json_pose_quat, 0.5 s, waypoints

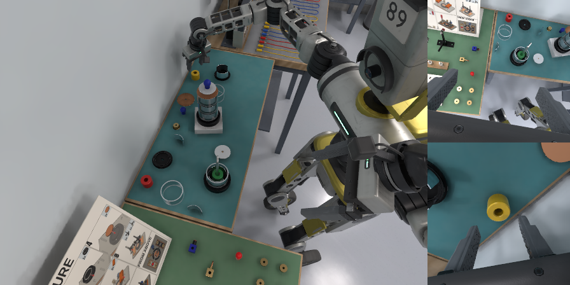R 399 -588 77, 10 -21 -97, 90 44 -1, 54. L 292 170 426, 50 -32 -80, -54 -84 0, 110. Base. Camera 511 325 867, -11 -53 -84, -98 21 -1
{"right": {"position": [0.399, -0.588, 0.077], "rotation": [0.098, 0.524, 0.843, -0.065], "gripper": 0.054}, "left": {"position": [0.292, 0.170, 0.426], "rotation": [0.088, 0.912, -0.267, 0.300], "gripper": 0.110}, "base": [0.000, 0.000, 0.000]}

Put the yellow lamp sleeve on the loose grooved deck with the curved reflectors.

{"right": {"position": [0.402, -0.589, 0.062], "rotation": [0.105, 0.518, 0.847, -0.064]}, "left": {"position": [0.291, 0.170, 0.426], "rotation": [0.087, 0.912, -0.266, 0.299]}}
